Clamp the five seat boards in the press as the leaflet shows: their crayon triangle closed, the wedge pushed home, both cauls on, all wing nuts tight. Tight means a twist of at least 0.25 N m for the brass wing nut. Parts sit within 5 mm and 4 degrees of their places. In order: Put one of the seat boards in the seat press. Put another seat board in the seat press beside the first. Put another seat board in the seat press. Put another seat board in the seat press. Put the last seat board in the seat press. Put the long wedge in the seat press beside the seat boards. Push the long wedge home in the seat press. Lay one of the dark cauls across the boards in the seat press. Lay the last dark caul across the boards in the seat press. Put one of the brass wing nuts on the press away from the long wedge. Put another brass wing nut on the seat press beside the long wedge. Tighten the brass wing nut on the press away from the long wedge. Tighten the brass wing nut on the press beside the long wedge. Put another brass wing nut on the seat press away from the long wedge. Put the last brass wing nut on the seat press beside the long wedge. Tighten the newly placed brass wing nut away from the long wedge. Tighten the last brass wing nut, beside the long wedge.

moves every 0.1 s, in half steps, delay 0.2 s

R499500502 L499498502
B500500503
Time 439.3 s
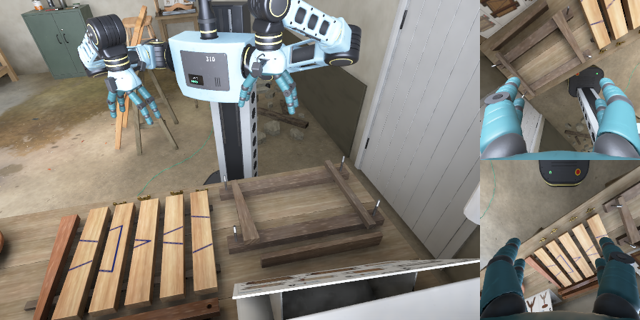C539 R418590420500600501593500463112t519434631i519566631m481566631r481434631e375567474 L514578405500600500407500537112t519566631i519434631m481434631r481566631e568558446

B502501510
B504502520
B505503530
B507504539
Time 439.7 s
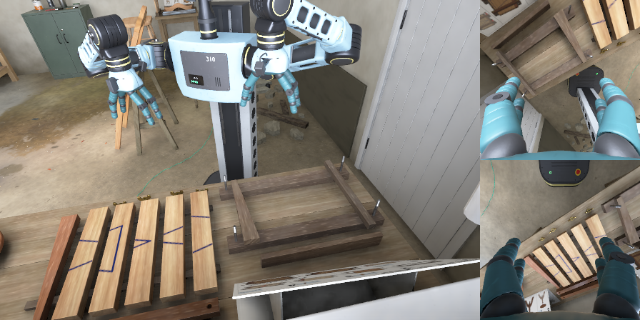C539 R420590419500600501594500465112t519434631i519566631m481566631r481434631e376567472 L516578406500600500406500535112t519566631i519434631m481434631r481566631e569558447

R501498504 B508505548
B509505556
B511506563
B512507568
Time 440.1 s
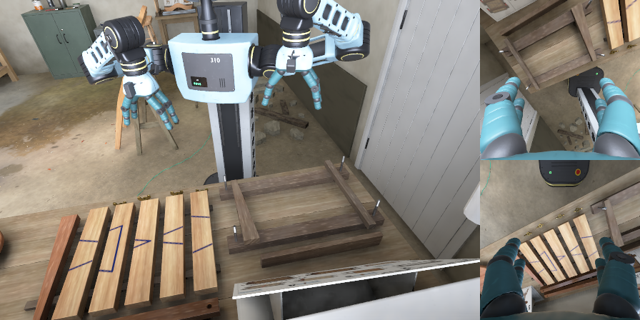C539 R435590409500600501597500477112t519434631i519566631m481566631r481434631e383567459 L532578408500600500403500523112t519566631i519434631m481434631r481566631e578558455

B513508573
B513508577
B513508580
B513508581
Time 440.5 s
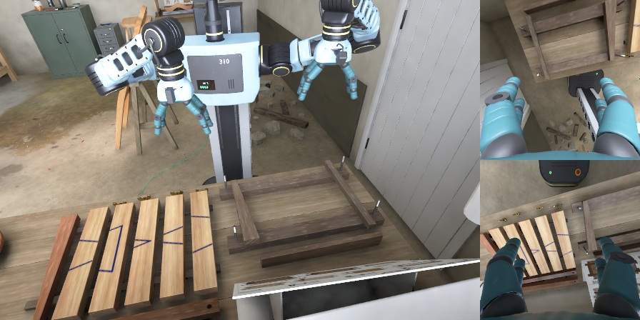C539 R461590398500600501600500498112t519434631i519566631m481566631r481434631e400567437 L556578418500600500400500502112t519566631i519434631m481434631r481566631e591558472

L497498505 B514508581
B514508579
B513508576
B512508572
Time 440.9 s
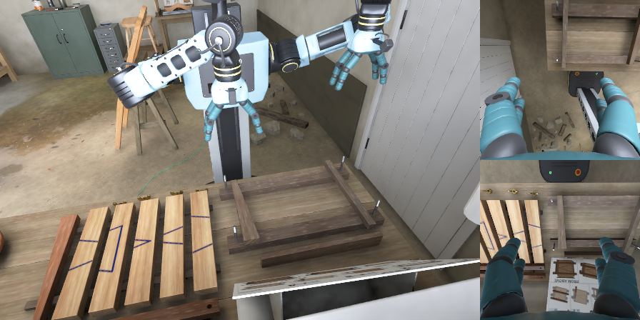C539 R494590393499600500597500523112t519434631i519566631m481566631r481434631e425567415 L582578435500600500403500477112t519566631i519434631m481434631r481566631e602558496

B511507568
B510506561
B509505554
B508504546
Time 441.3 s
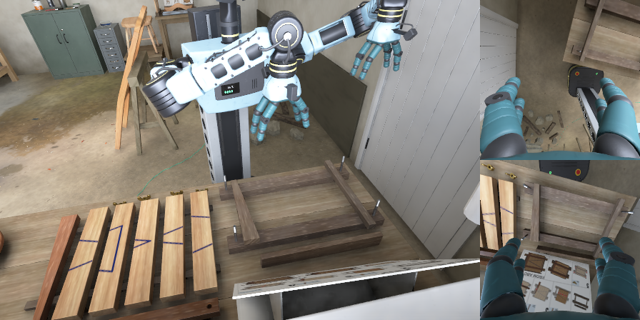C539 R523590396499600500590501543112t519434631i519566631m481566631r481434631e452567402 L600578455500600500410500457112t519566631i519434631m481434631r481566631e607558520

B507503537
B505503527
B503502517
B501501508
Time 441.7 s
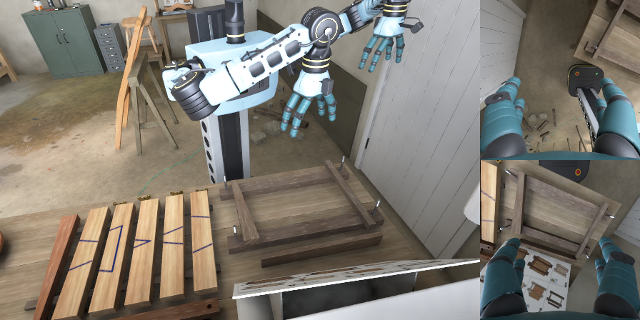C539 R540590400499600500584500554112t519434631i519566631m481566631r481434631e470567396 L608578468500600500416500446112t519566631i519434631m481434631r481566631e607558535

hold
hold
hold
hold
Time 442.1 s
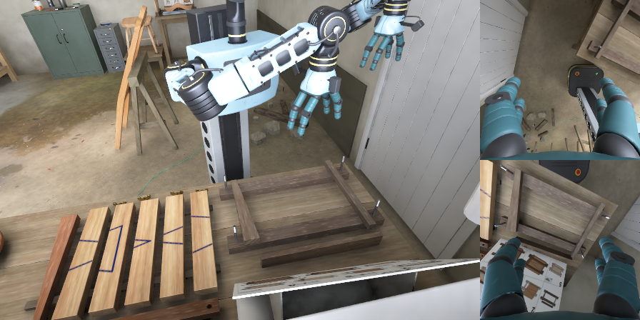C539 R543590401499600500583500556112t519434631i519566631m481566631r481434631e475567396 L610578471500600500417500444112t519566631i519434631m481434631r481566631e607558539

hold
hold
hold
R484504494t500511500i500490500m500490500r500510500e484496494
R470510487500502500500t500512500i500488500m500488500r500512500e468490488
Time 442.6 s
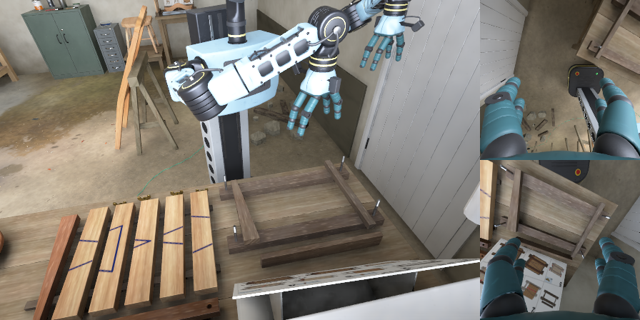C539 R543590401499600500583500556112t519434631i519566631m481566631r481434631e475567396 L610578471500600500417500444112t519566631i519434631m481434631r481566631e607558539

R443522474500506500500t500511500i500489500m500489500r500511500e432484479
R421530461500508500500t500510499i500490499m500490499r500510499e405480475
R401538445500508500500t500511500i500489500m500489500r500511500e380480478
R391540438502508499500t500511500i500489500m500489500r500511500e379496482
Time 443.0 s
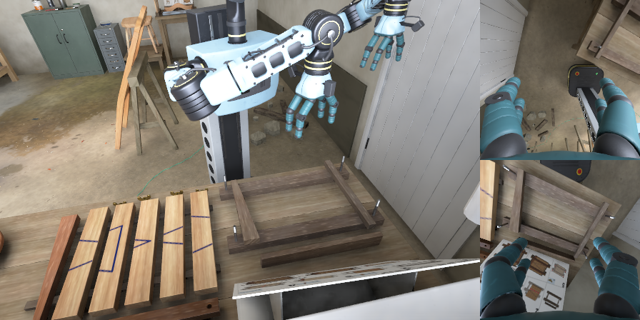C539 R539592399499600500584500555094t519445631i519556632m481556632r481444632e469566394 L610578471500600500417500444112t519566631i519434631m481434631r481566631e607558539

R386542435502510499500t500505500i500490500m500490500r500510500e383516487
R388546436502510499500t500505500i500496500m500496500r500504500e391530494
R391550438500510500500i500496500m500496500r500504500
R392552442501510502500t500507500i500492500m500492500r500508500
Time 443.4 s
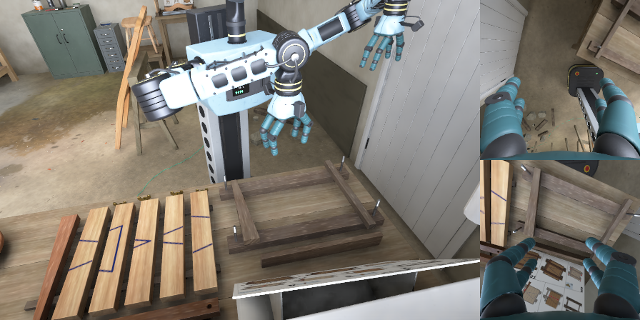C539 R521599388500600500586500550071t519457631i519544631m481544631r481456631e447565390 L610578471500600500417500444112t519566631i519434631m481434631r481566631e607558539

R391552446501510502500t500501500i500498500m500498500r500502500
R388552451501510502500t500507499i500490499m500490499r500510499
R384548454500510500500t500498500i500502500m500502500r500498500
R383546454498510501500
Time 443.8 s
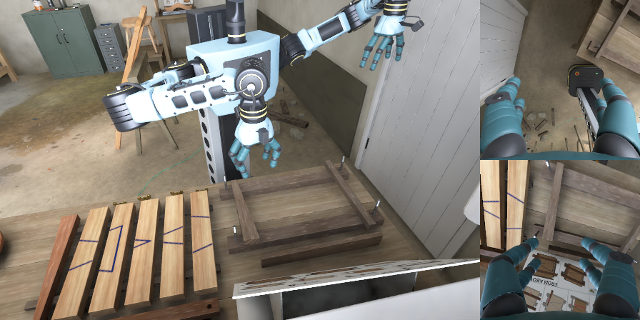C539 R501608377501600501589499545060t519462631i519538631m481538631r481462631e428571391 L610578471500600500417500444112t519566631i519434631m481434631r481566631e607558539

R381544457499510502500
R380546461499510502500
R377546466501510502500
R374546471500510500500
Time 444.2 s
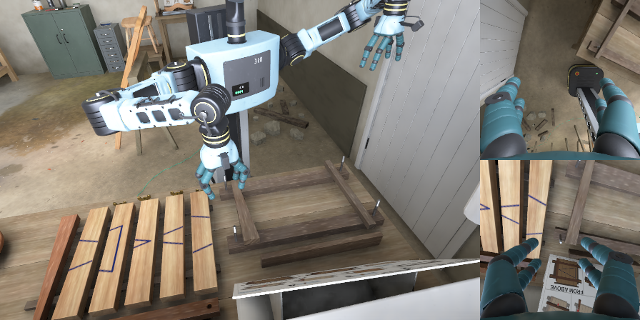C539 R481617369501600500592499540062t519460631i519539631m481539631r481461631e411577398 L609578471500600500417500444112t519566631i519434631m481434631r481566631e607558539

R376546477500510500500
R379546482499510502500
R380544486499510502500
R379542486499510502500
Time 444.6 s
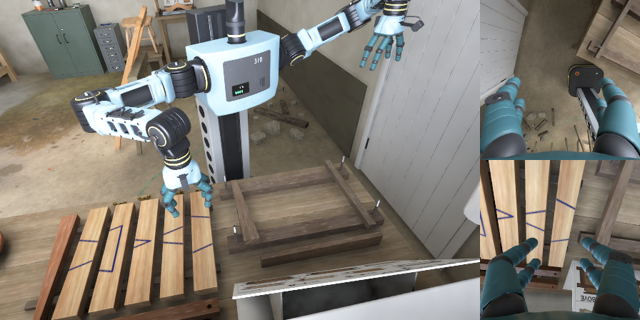C539 R459626363502600501594498534064t519460631i519540631m481540631r481460631e397580409 L609578471500600500417500444112t519566631i519434631m481434631r481566631e607558539

R377544489500510500500
R376544491500510500500e465504555
R376542493501510502500e470504549
R378542493499510502500e474504544
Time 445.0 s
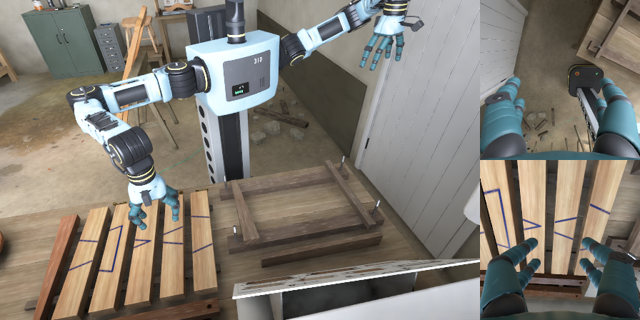C539 R437634361501600500596499528064t519460631i519540631m481540631r481460631e388581420 L609578471500600500417500444112t519566631i519434631m481434631r481566631e607558539

R382542492499510502500e481500536
R388542490498508501500e485500529
R413536492500506500500e491500515
R441526495499504502500e495502505
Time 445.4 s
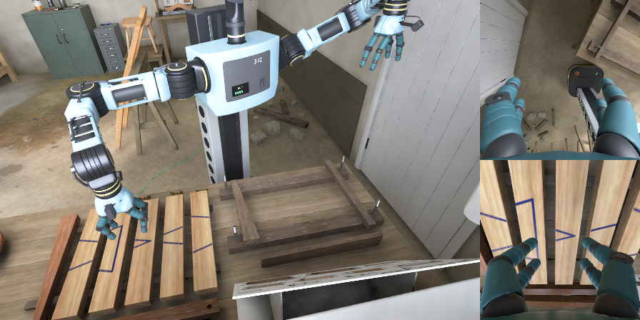C539 R415642359501600500597499522064t519460631i519540631m481540631r481460631e384581429 L609578471500600500417500444112t519566631i519434631m481434631r481566631e607558538

R470514497499504502500
hold
hold
hold
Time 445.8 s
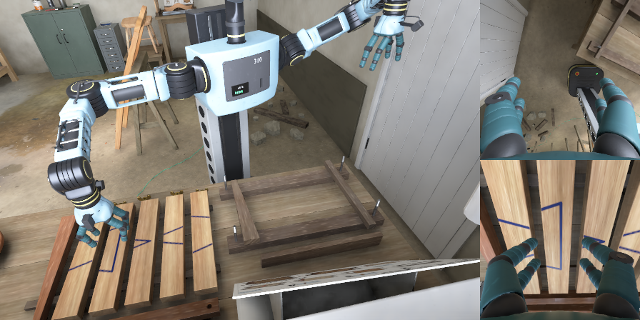C539 R403647358501600500598499519064t519460631i519540631m481540631r481460631e383581431 L609578471500600500417500444112t519566631i519434631m481434631r481566631e607558538

hold
hold
R501498504
hold
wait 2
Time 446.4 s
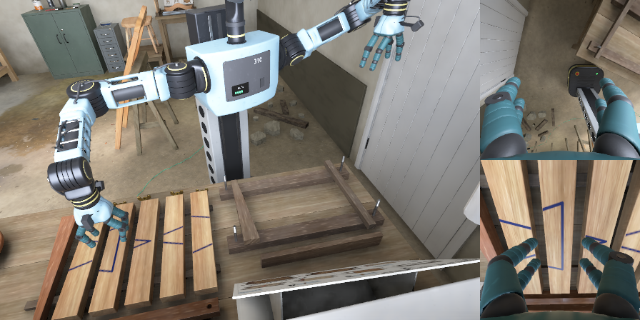C539 R403647358501600500598499519064t519460631i519540631m481540631r481460631e383581431 L609578471500600500417500444112t519566631i519434631m481434631r481566631e607558538

R501508502
R498520501
R498538501501498502500
R498550499
R499548498
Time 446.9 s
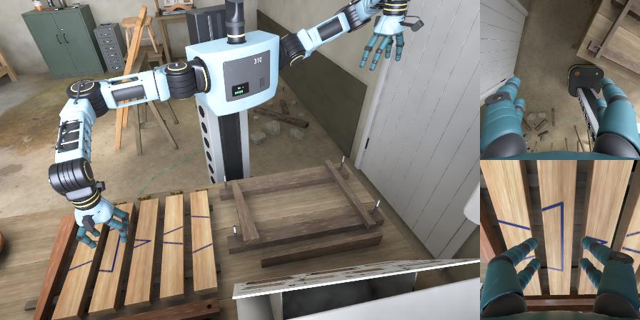C539 R403649358501600500598499519064t519460631i519540631m481540631r481460631e383581431 L609578471500600500417500444112t519566631i519434631m481434631r481566631e607558538

R501540498500500500500
R500530500
R500524500
hold
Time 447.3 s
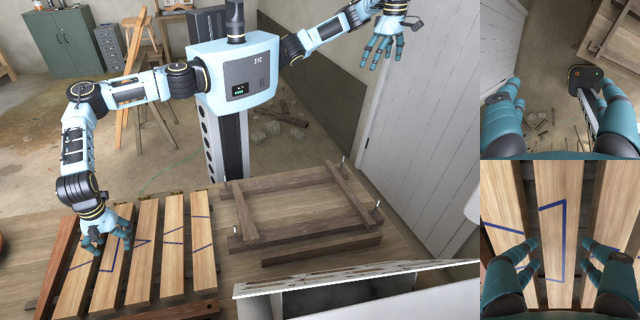C539 R402657357500600501598500519064t519460631i519540631m481540631r481460631e384582428 L609578471500600500417500444112t519566631i519434631m481434631r481566631e607558538

hold
hold
hold
Rt500511500i500489500m500489500r500511500
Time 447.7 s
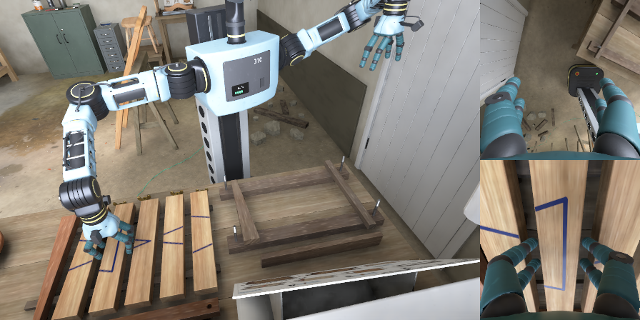C539 R402661357500600501598500519064t519460631i519540631m481540631r481460631e384582427 L609578471500600500417500444112t519566631i519434631m481434631r481566631e607558538

Rt500507499i500489499m500489499r500511499
Rt500503500i500497500m500497500r500503500
Rt500505499i500492499m500493499r500507499
Rt500518497i500474494m500474494r500525494
Rt500529492i500458485m500458485r500541485
Rt500532489i500454480m500454480r500546480
hold
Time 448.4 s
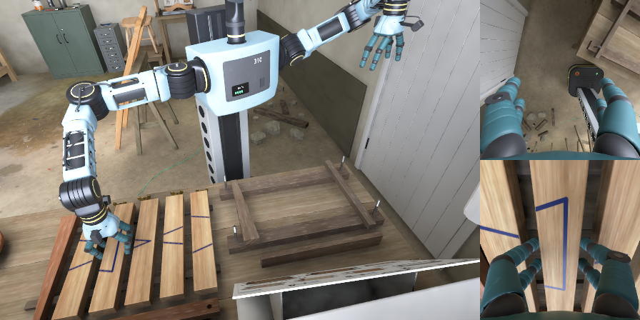C539 R402661357500600501598500519052t519466631i519534631m481534631r481466631e384582427 L609578471500600500417500444112t519566631i519434631m481434631r481566631e607558538

R501492502t500530490r500544481
R501478502
R499450502
R499420502
R502394506
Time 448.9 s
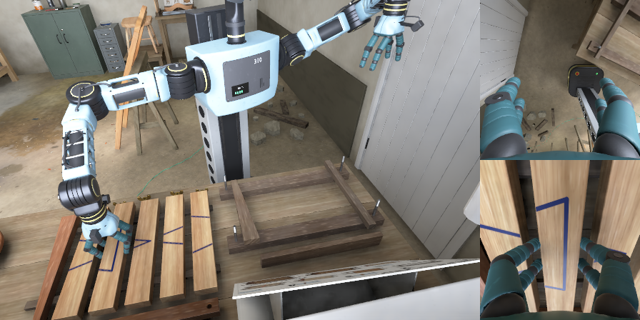C539 R402659357500600501598500519051t519467630i519534631m481534631r481467631e384582427 L609578471500600500417500444112t519566631i519434631m481434631r481566631e607558538

R508378506e491500515
R534386510e499504504
R571410512
R605442516
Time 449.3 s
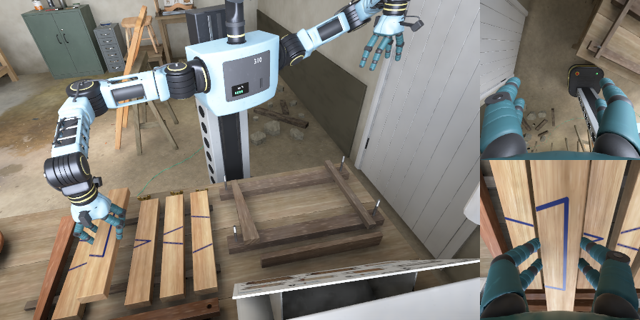C539 R403641357500600500598500519051t519467630i519534631m481534631r481467631e383581431 L609578471500600500417500444112t519566631i519434631m481434631r481566631e607558538

R626466516
R635484518
R639494519
R640498521
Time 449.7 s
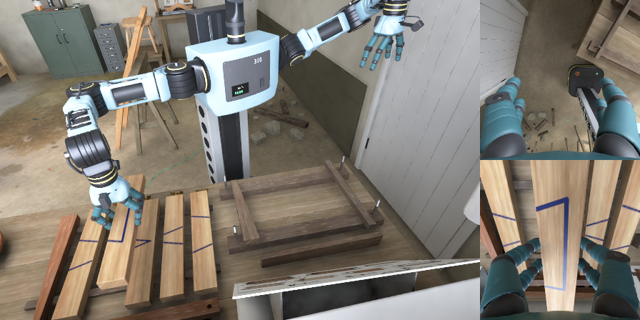C539 R421631359500600500598500519051t519467630i519534631m481534631r481467631e384581427 L609578471500600500417500444112t519566631i519434631m481434631r481566631e607558538

R640498523
R639498525
R637498526
R635498525
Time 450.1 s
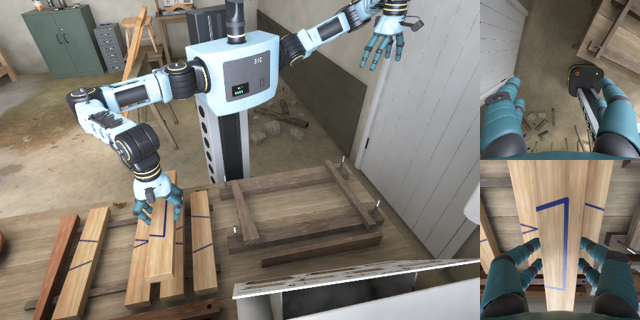C539 R446631363499600501598501519051t519467630i519534631m481534631r481467631e390581417 L609578471500600500417500444112t519566631i519434631m481434631r481566631e607558538

R633500525e573496431 Le501500498
R634498529e582494433
R637496534e593490438
R639494542
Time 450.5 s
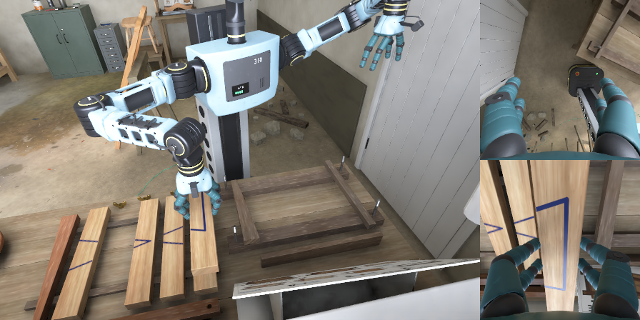C539 R469632366499600501598500519051t519467630i519534631m481534631r481467631e401581405 L609578471500600500417500444112t519566631i519434631m481434631r481566631e607558539

R636494547
R633494550
R630496553
R628498555
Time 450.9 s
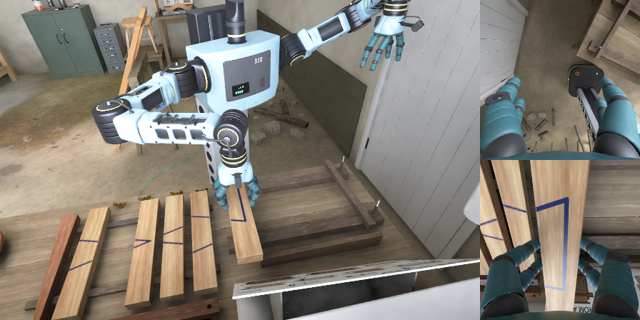C539 R494632373499600501598501519051t519467630i519534631m481534631r481467631e418580394 L610578471500600500417500444112t519566631i519434631m481434631r481566631e607558539

R624498556e613496483
R619496560e613494491
R616494563e612492500
R617492566
